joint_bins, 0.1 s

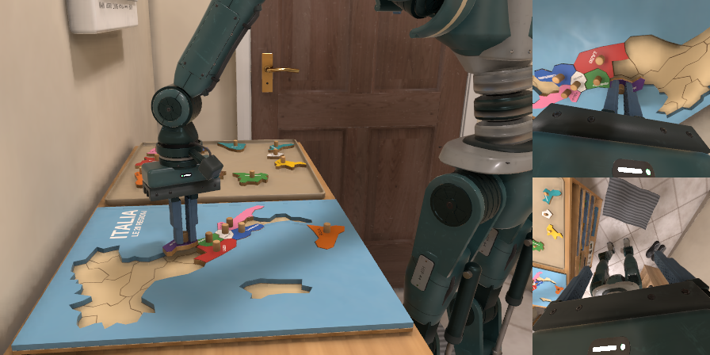R joints 96 34 -61 118 -69 115 -90, 332 -120 386, 0 0 -100, 0 -100 0, 110. L joints 28 109 -93 86 -51 33 -54, 123 662 40, 0 0 -100, 15 99 0, 10. Torso joints 498. Base. Camera -531 973 375, 77 -55 -32, -59 -81 0

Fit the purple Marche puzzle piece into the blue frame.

128 128 128 128 128 128 128 255 128 127 128 127 128 128 128 1 128 128 128 128
